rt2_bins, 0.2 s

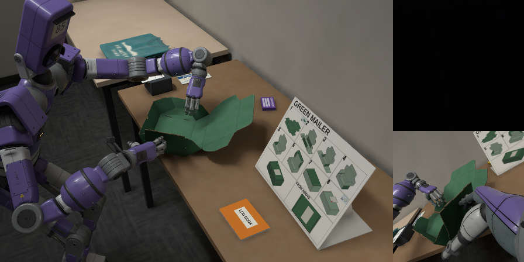R 459 -24 909, -26 90 -34, 96 27 -1, 96, tips 15 -12 123, 21 106 124, 4 106 125, -13 107 122. L 565 260 876, -23 -4 -97, -7 100 -2, 35, tips 15 -21 125, 21 -72 126, 4 -72 126, -12 -73 122. Base. Camera 900 -1226 1818, -17 80 -57, 99 16 -7

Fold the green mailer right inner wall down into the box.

0 128 128 128 128 128 128 0 128 128 128 128 128 128 128 128 128 128 128 128 130 133 138 128 125 120 160 128 128 128 128 128 128 128 128 128 128 128 128 128 128 128
